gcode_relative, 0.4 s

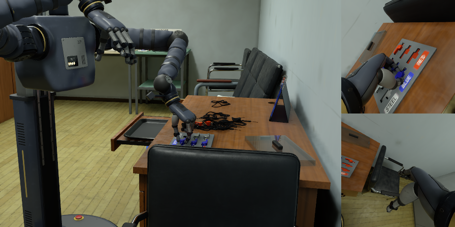R 471 -236 1116, 0 0 -100, 100 0 0, 96, tips 15 -12 123, 21 106 124, 4 106 125, -13 107 122, -28 104 102. L 519 109 787, -2 2 -100, -99 14 2, 10, tips 15 -29 124, 15 -64 125, 6 -45 64, -10 -42 57, -22 -41 52. Base. Camera 1122 -1148 1234, -45 86 -24, 89 46 1

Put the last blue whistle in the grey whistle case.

T2 G91 G1 X-0.1 Y0.5 Z2.2 A0.0 B0.0 C0.0 S15.6
T2 M100 (thumb) 0.0 1.2 0.0
T2 M100 (index) -0.3 -2.4 0.7
